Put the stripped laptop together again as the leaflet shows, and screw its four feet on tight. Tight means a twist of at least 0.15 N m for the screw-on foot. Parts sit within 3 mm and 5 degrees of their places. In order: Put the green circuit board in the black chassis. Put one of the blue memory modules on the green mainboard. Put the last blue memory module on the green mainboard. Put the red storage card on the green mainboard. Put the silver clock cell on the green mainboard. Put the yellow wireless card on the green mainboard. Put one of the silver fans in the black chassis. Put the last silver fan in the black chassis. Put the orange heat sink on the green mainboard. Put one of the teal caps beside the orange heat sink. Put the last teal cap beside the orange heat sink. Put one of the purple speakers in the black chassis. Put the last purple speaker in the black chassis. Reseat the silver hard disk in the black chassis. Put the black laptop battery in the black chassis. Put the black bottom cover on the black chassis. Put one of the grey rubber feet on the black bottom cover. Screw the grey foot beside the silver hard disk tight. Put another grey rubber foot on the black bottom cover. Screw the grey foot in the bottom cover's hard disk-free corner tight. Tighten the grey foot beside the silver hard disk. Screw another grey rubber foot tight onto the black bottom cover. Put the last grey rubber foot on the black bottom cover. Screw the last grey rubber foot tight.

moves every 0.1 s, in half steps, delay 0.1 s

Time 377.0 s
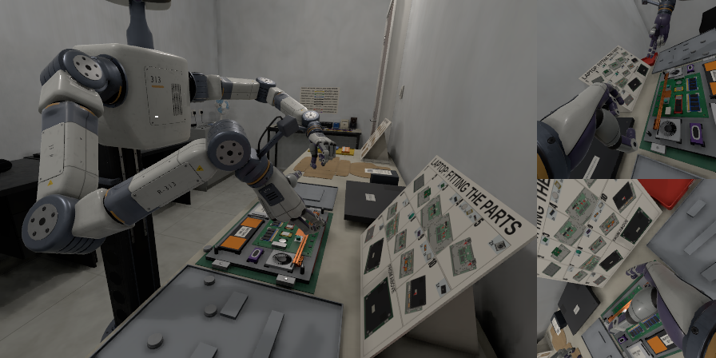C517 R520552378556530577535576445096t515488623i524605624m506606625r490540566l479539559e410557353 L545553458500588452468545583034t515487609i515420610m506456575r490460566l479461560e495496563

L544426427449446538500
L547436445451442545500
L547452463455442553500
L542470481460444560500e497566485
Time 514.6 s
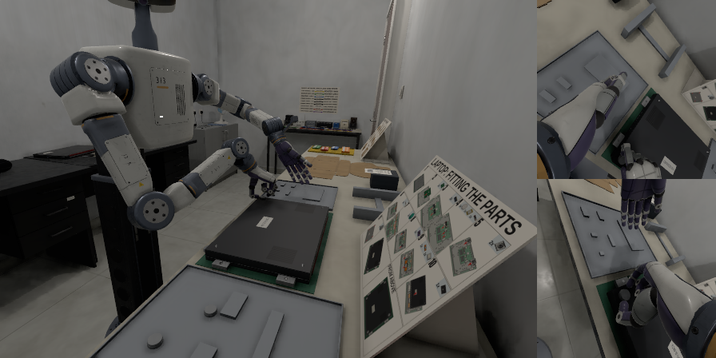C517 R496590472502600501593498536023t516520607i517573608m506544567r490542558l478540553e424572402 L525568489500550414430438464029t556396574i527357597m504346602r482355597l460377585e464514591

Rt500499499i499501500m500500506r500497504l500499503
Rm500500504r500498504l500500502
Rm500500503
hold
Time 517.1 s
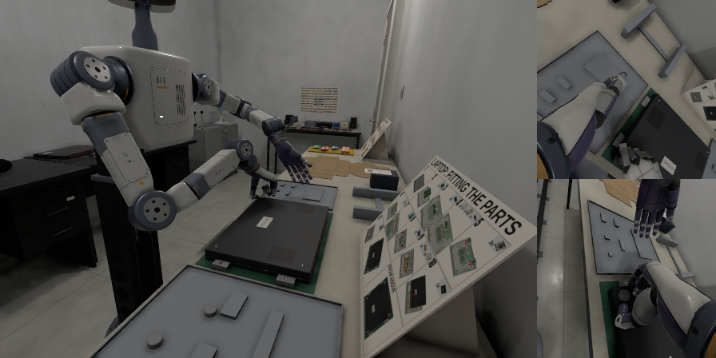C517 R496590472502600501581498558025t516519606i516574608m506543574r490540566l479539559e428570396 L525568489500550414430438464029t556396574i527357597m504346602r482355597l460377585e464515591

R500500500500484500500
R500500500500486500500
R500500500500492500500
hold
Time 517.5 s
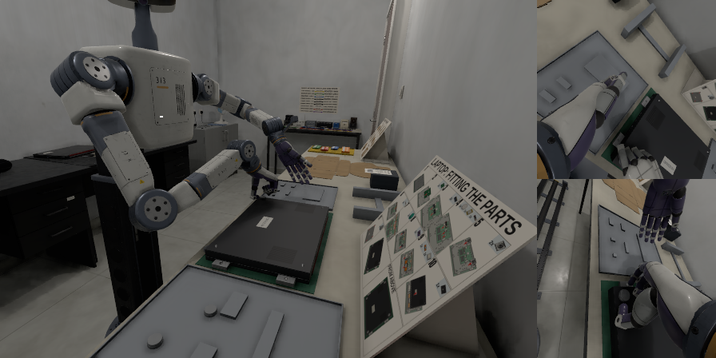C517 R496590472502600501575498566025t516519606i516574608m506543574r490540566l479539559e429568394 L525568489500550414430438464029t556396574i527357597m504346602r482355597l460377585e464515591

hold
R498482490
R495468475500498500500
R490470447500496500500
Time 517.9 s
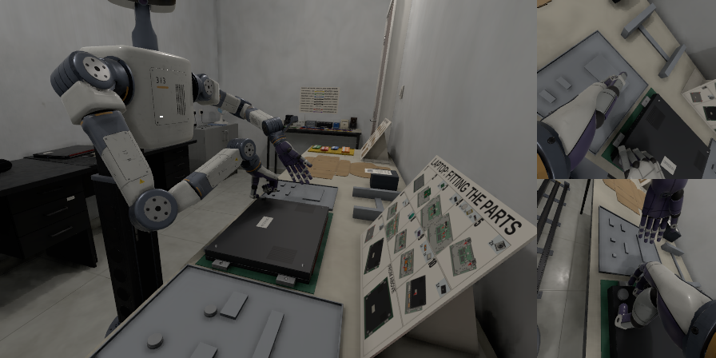C517 R496587470502600501575498566025t516519606i516574608m506543574r490540566l479539559e430568392 L525568489500550414430438464029t556396574i527357597m504346602r482355597l460377585e464514591

R484486423500494500500
R483498409500494500500
R484504408500494500500
R485506409
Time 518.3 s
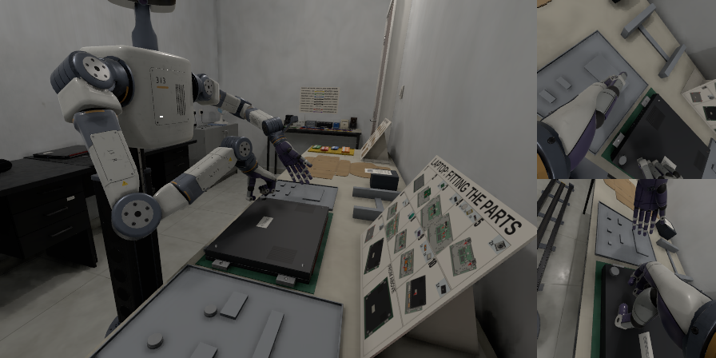C517 R492585452502600501572498569025t516519606i516574608m506543574r490540566l479539559e423566377 L525568489500550414430438464029t556396574i527357597m504346602r482355597l460377585e464514591

R484506408502496501500i500499500
R484502408500494503500t501501500
R485500406499494502500
R486500402500494500500t500501500
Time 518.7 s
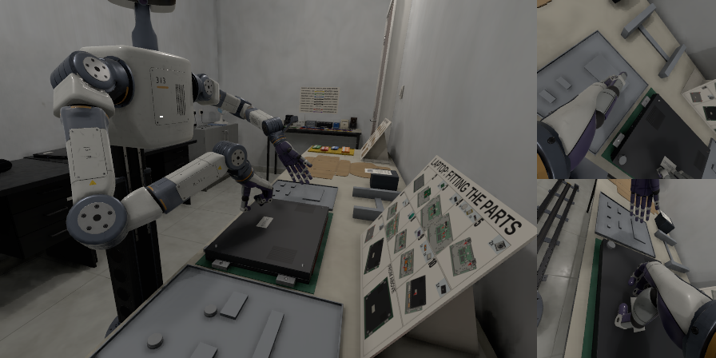C517 R489586432502600501570498572024t517519606i517574608m506543574r490540566l479539559e413561362 L525568489500550414430438464029t556396574i527357597m504346602r482355597l460377585e464514591

R482500404500494500500t500499500
R481500408500494500500t500501500
R481502411500494500500
R483504409
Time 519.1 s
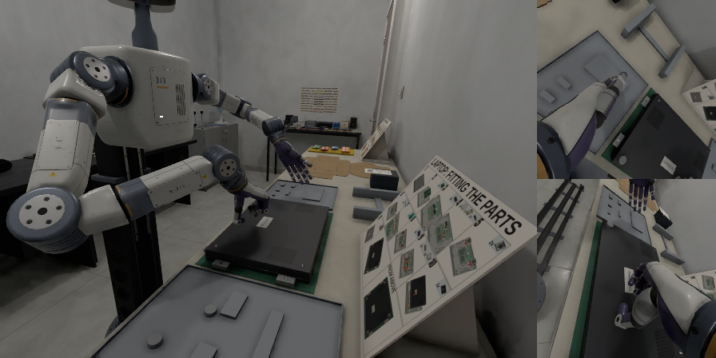C517 R486586412502600501566497575023t517520606i517573608m506543574r490540566l479539559e402552349 L525568489500550414430438464029t556396574i527357597m504346602r482355597l460377585e464514591

R482504404499496502500i500499500
R481502402499494502500
R479500407502494501500
R482502406502494501500
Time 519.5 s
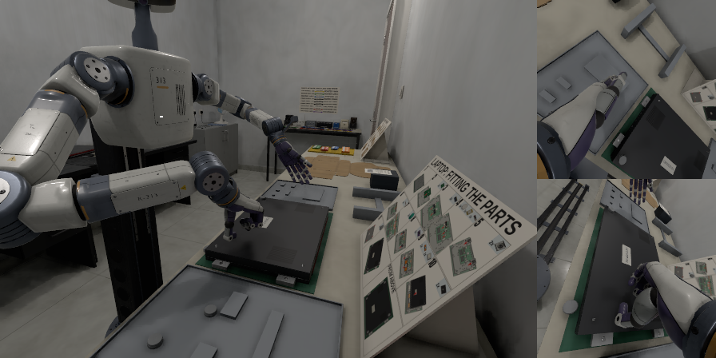C517 R482586392502600502564498577022t517521606i517573608m506543574r490540566l479539559e392543340 L525568489500550414430438464029t556396574i527357597m504346602r482355597l460377585e464514591

R483504402500494500500
R484502408500494500500
R483498412500496500500t500501500
R483496409500496500500
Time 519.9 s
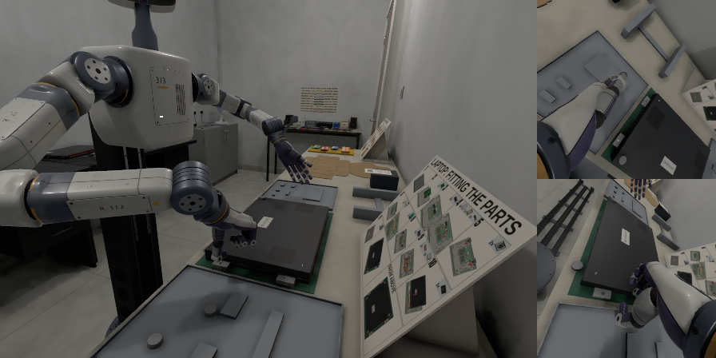C517 R478586372502600502560497580022t517521606i517573608m506543574r490540566l479539559e385535335 L525568489500550414430438464029t556396574i527357597m504346602r482355597l460377585e464514591

R481500405499494502500
R482504404499494502500
R483510409500494500500
R486528430
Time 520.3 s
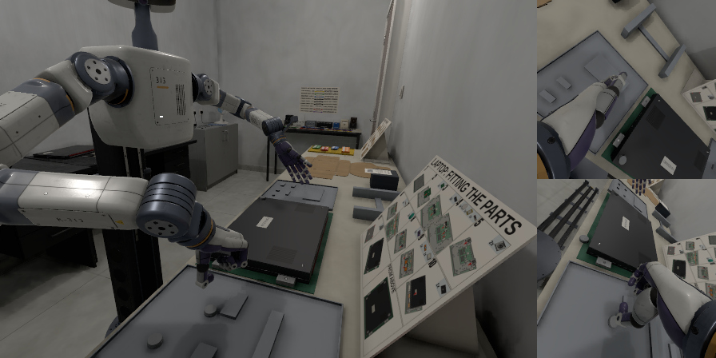C517 R475587353502600502557497582021t516521606i517573608m506543574r490540566l479539559e382530333 L525568489500550414430438464029t556396574i527357597m504346602r482355597l460377585e464514591

R489544451
R495546475499498502500
R501536493
R503520500
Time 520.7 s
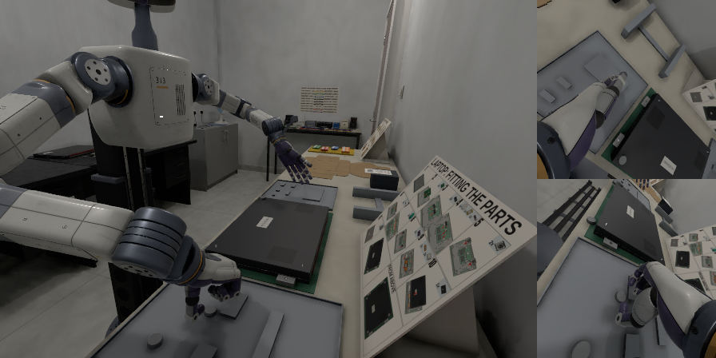C517 R473595346501600502556497583021t516521606i517573608m506543574r490540566l479539559e383533335 L525568489500550414430438464029t556396574i527357597m504346602r482355597l460377585e464515591

hold
hold
hold
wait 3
R500502500
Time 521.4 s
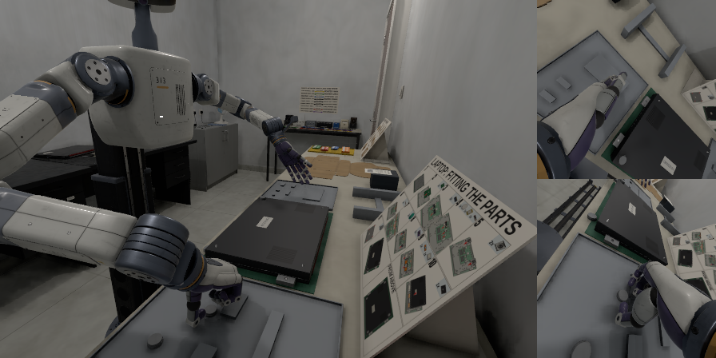C517 R473596346501600502556498583021t516521606i517573608m506543574r490540566l479539559e383534335 L525568489500550414430438464029t556396574i527357597m504346602r482355597l460377585e464515591

R497506500
R496510502
R497510500
R498508499
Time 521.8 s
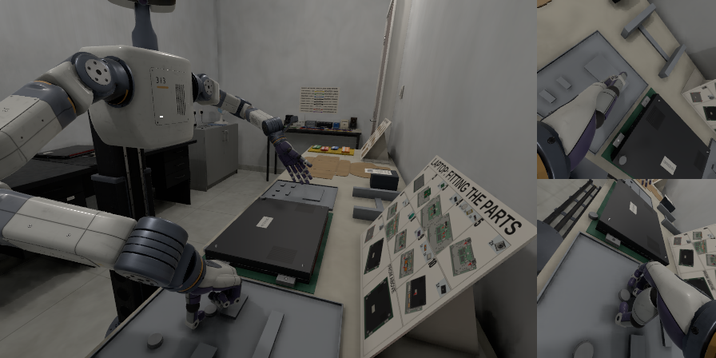C517 R473598346501600502556498583021t516521606i517573608m506543574r490540566l479539559e383534335 L525568489500550414430438464029t556396574i527357597m504346602r482355597l460377585e464515591

R498508499
hold
R499502502
hold
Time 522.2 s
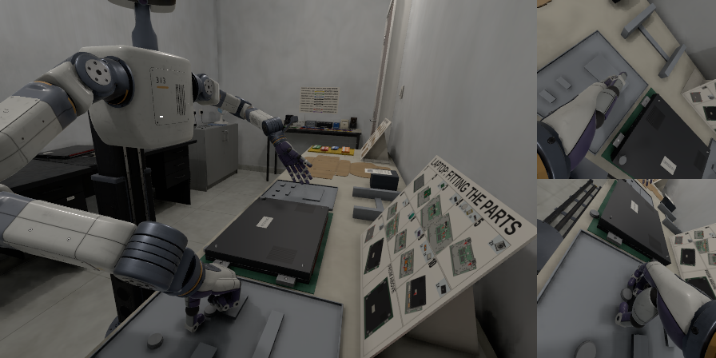C517 R473599346501600502556498583021t516521606i517573608m506543574r490540566l479539559e383535335 L525568489500550414430438464029t556396574i527357597m504346602r482355597l460377585e464514591

R500500500
hold
Rt501505500i501495500
hold
Ri501495500
Ri500495500
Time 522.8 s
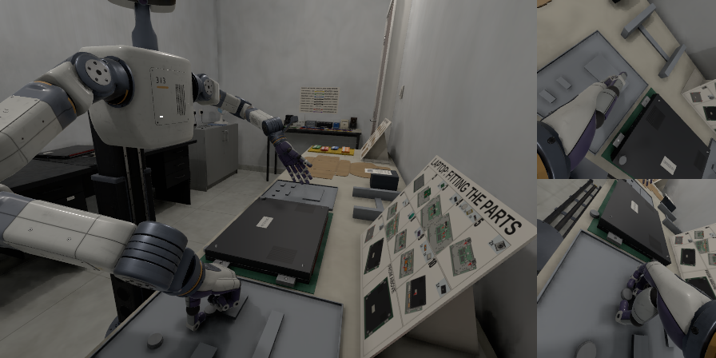C517 R473599346501600502556498583014t517526606i518568608m506543574r490540566l479539559e383535335 L525568489500550414430438464029t556396574i527357597m504346602r482355597l460377585e464514591

Rt500501500i500495500
Rt500502500i500495500
Rt500503500i501495500
Rt500501500i500499500
Rt500501499i500498498
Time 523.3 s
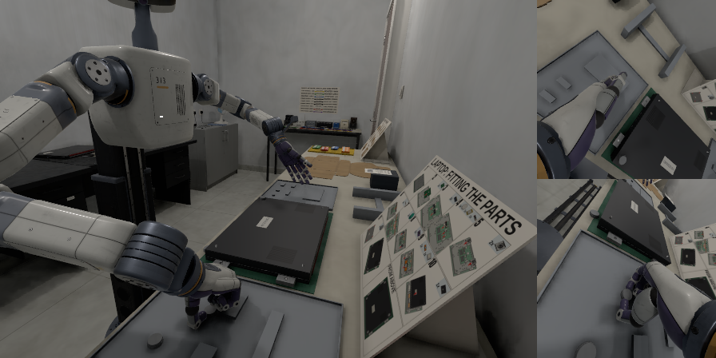C517 R473599346501600502556498583010t517528607i518562609m506543574r490540566l479539559e383535335 L525568489500550414430438464029t556396574i527357597m504346602r482355597l460377585e464514591

Rt500504498i501495497m500500497r500500497l500501498
Rt500505498l501500497
Rt500505498i501494498m500500497r500500497l501500497
Rm500500497r500500497l501500498
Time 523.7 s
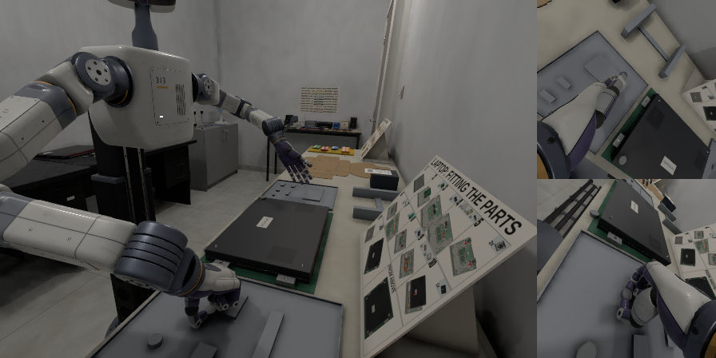C517 R473599346501600502556498583009t517529606i518562608m506543571r490540563l479539556e383535335 L525568489500550414430438464029t556396574i527357597m504346602r482355597l460377585e464515591

Rm500500497r500500497l500500498
Rm500500497r500500497l500500498
R500500500
R500496500m500500497r500501497l500501498
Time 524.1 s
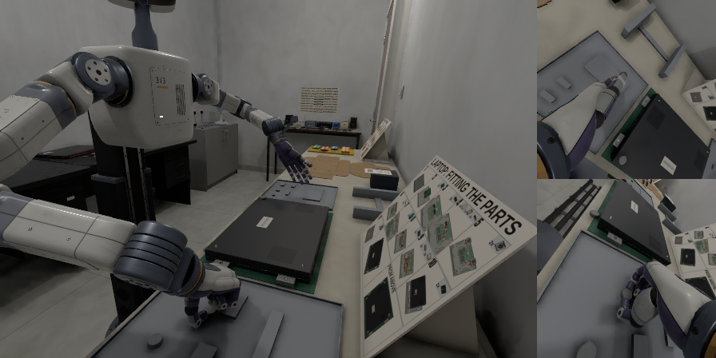C517 R473599346501600502556498583008t517530607i518563608m506543567r491540560l479539554e383535335 L525568489500550414430438464029t556396574i527357597m504346602r482355597l460377585e464515591

R500492500
R500486500m500500497l500501498
R502476501m500501498r499501498
R506464505500502500500
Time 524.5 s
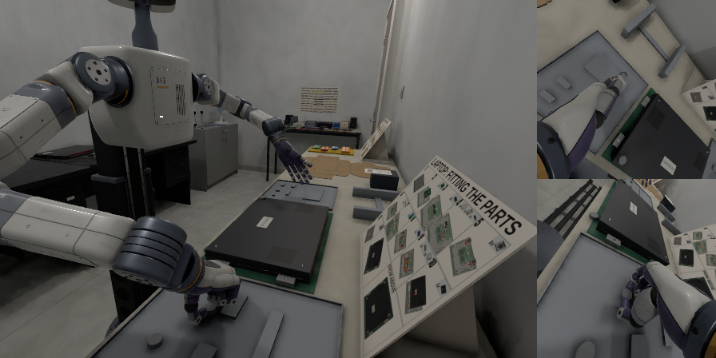C517 R473596346501600502556498583008t517530607i518563608m506544564r490541557l479541552e383533335 L525568489500550414430438464029t556396574i527357597m504346602r482355597l460377585e464515591

R511450515
R515440526500502500500m500501499r500502499l500501499
R526446540500504500500
R540466558
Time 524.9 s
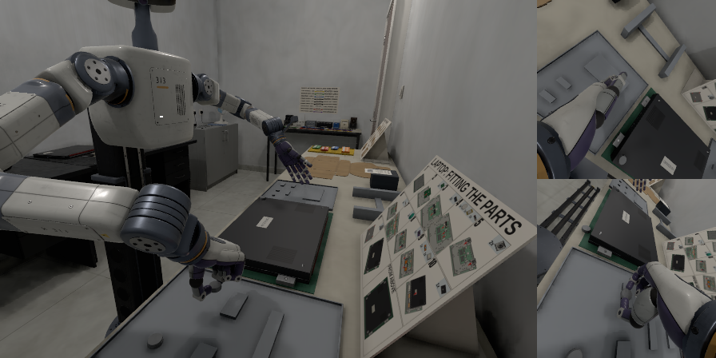C517 R476585351502600501558498582009t517530607i518563608m506545563r490543556l478541551e384531333 L525568489500550414430438464029t556396574i527357597m504346602r482355597l460377585e464515591

R550486571502504501500
R554496575500506500500
R556500576500506500500
R553504576501506498500
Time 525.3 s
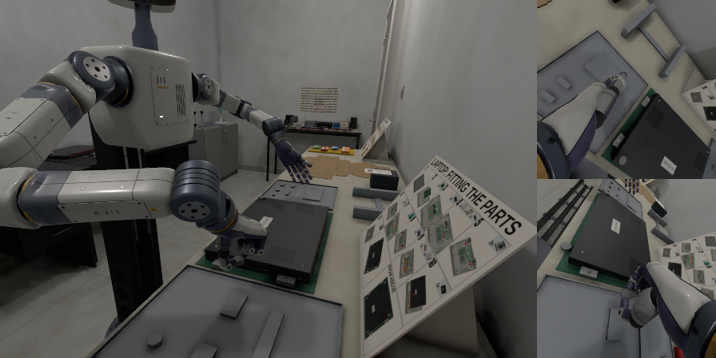C517 R487583367501600502561498579009t517530607i518563608m506545563r490543556l478542551e394537336 L525568489500550414430438464029t556396574i527357597m504346602r482355597l460377585e464515591

R553504576501506498500
R553504574500506500500
R556502573500506500500
R558500578
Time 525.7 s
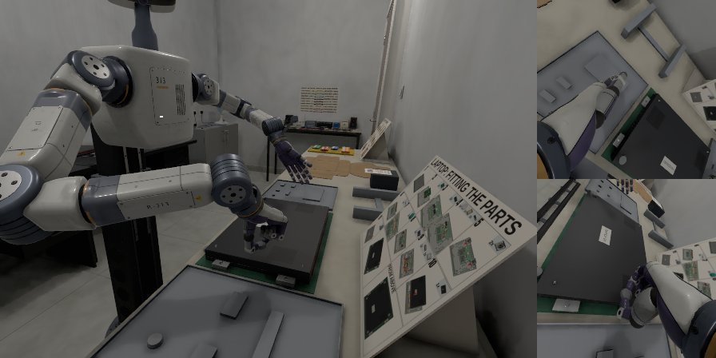C517 R498584383501600502564498577009t517530607i518563608m506545563r490543556l478542551e406544342 L525568489500551414430438464029t556396574i527357597m504346602r482355597l460377585e464515591

R555498578500504497500
R553498574498506499500
R554500572500506500500
R554502572500506500500
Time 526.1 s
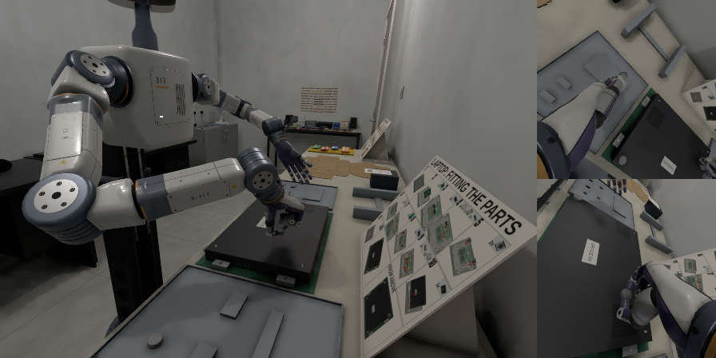C517 R510584399501600502567498574009t517530607i518563608m506545563r490543556l478542551e420548351 L525568489500550414430438464029t556396574i527357597m504346602r482355597l460377585e464515591

R553502576501506498500
R555500578500506497500
R554500575498504499500
R554500575500504500500
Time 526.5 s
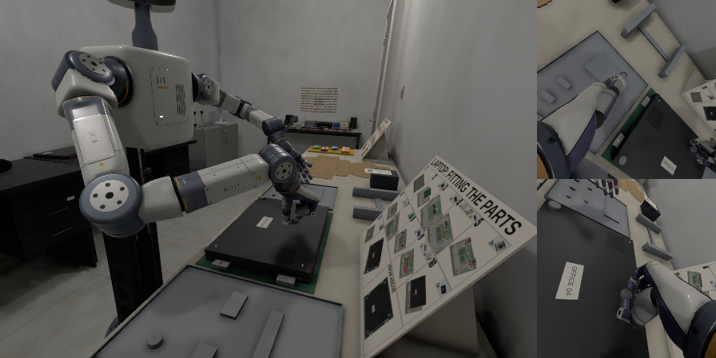C517 R522584415501600502570498572009t517530607i518563608m506545563r490543556l478542551e433550362 L525568489500550414430438464029t556396574i527357597m504346602r482355597l460377585e464515591

R553500576500506500500
R553500576500506497500
R554498575500506497500
R553500571500506500500
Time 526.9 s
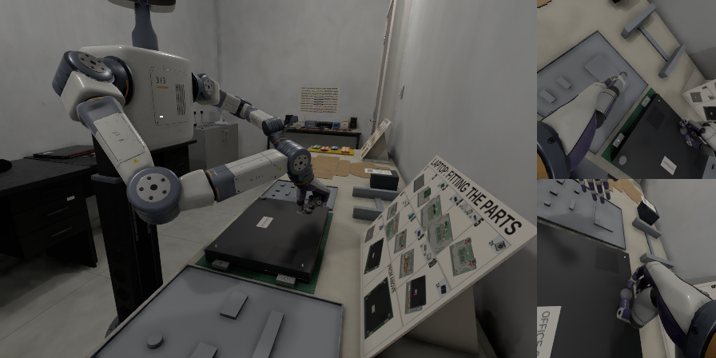C517 R533584431502600502573498569009t517530607i518563608m506545563r490543556l478542551e445550375 L525568489500550414430438464029t556396574i527357597m504346602r482355597l460377585e464515591

R551500572500506500500
R552498575
R547502571500504497500
R541512563500504497500e536478554
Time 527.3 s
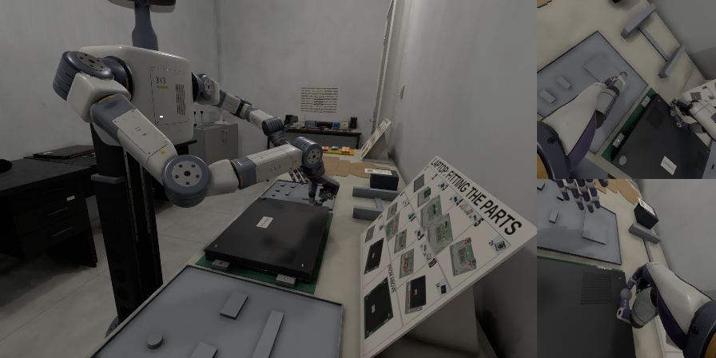C517 R544584447501600502575498566009t517530607i518563608m506545563r490543556l478542551e455546389 L525568489500550414430438464029t556396574i527357597m504346602r482355597l460377585e464515591

R528520547e527476536
R518520525500502500500
R506518508e506494505
hold
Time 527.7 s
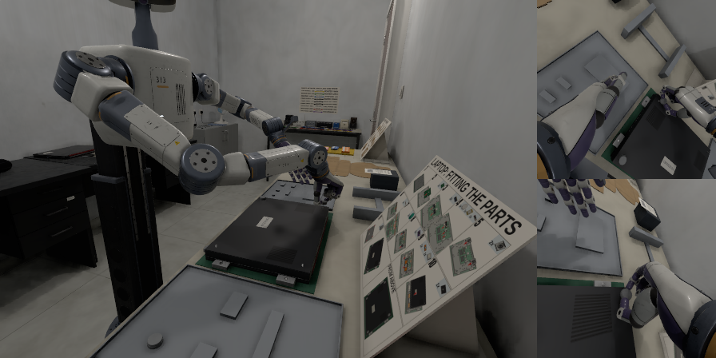C517 R548588454501600502576498565009t517530607i518563608m506545563r490543556l478542551e459542395 L525568489500550414430438464029t556396574i527357597m504346602r482355597l460377585e464515591

hold
R500500500
hold
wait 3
R499500502
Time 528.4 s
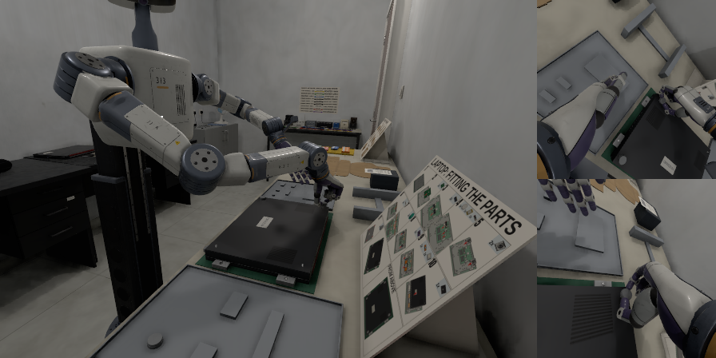C517 R548588454501600502576498565009t517530607i518563608m506545563r490543556l478542551e459542395 L525568489500550414430438464029t556396574i527357597m504346602r482355597l460377585e464515591

R499504504e501496496
R499506504
R500506500e504492493
R500504500
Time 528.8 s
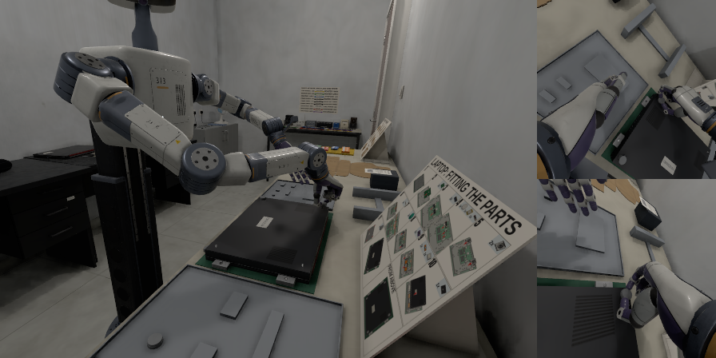C517 R548589454501600502576498565009t517530607i518563608m506545563r490543556l478542551e460541394 L525568489500550414430438464029t556396574i527357597m504346602r482355597l460377585e464515591

R501502498e504490493
R502502501
R500502500e505488491
R499504502
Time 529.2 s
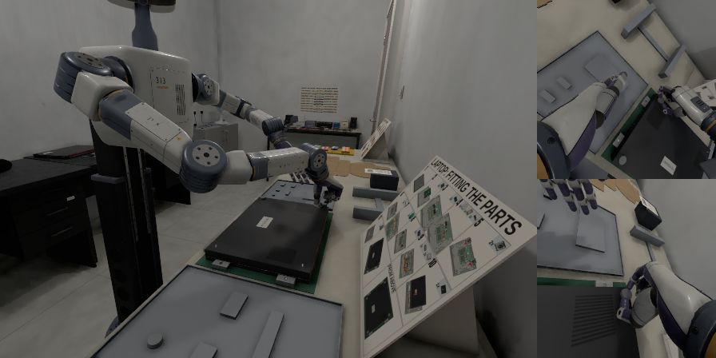C517 R548590455501600502576498565009t517530607i518563608m506545563r490543556l478542551e461539393 L525568489500550414430438464029t556396574i527357597m504346602r482355597l460377585e464515591

R500502497
hold
R498502499
hold
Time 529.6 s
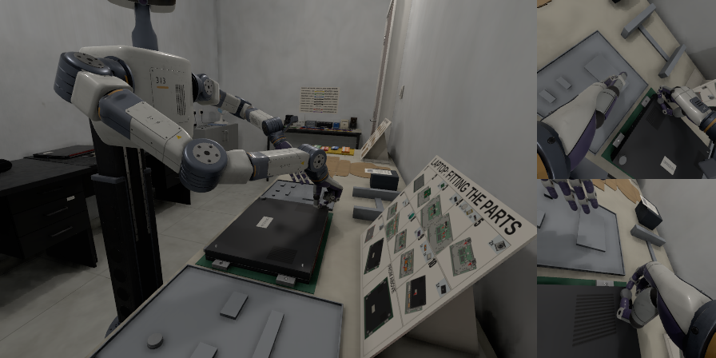C517 R548590454501600502576498565009t517530607i518563608m506545563r490543556l478542551e461539392 L525568489500550414430438464029t556396574i527357597m504346602r482355597l460377585e464515591

R500502503e504492495
hold
R500500500e497504503
hold
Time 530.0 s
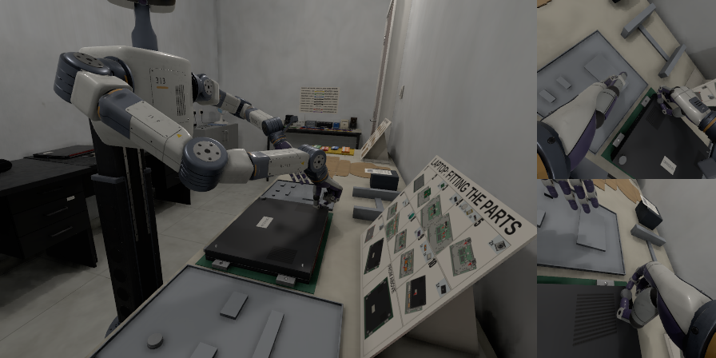C517 R548591454501600502576498565009t517530607i518563608m506545563r490543556l478542551e461539392 L525568489500550414430438464029t556396574i527357597m504346602r482355597l460377585e464515591

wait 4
R500500503
hold
R500502503
hold
R502504501
hold
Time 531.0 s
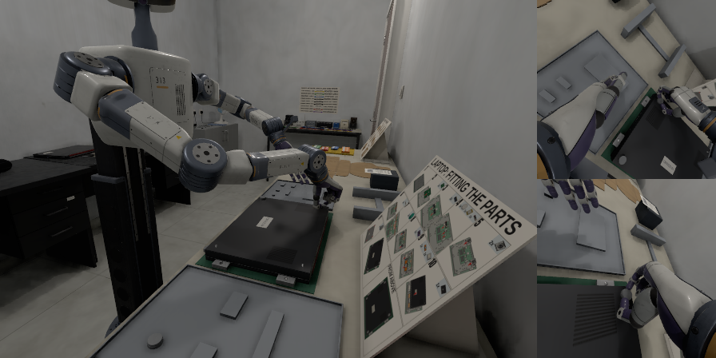C517 R548591454502600502576498565009t517530607i518562608m506545563r490543556l478542551e461539392 L524568489500550414430438464029t556396574i527357597m504346602r482355597l460377585e464514591

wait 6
R502502501
hold
R500502500
hold
hold
R500504500
hold
hold
hold
hold
Rt501505498i501495498m500500501r500500501l500500501
Rt500500499i500502500m500500502
Rt500497500i500505500m500500503r500499502l500499502
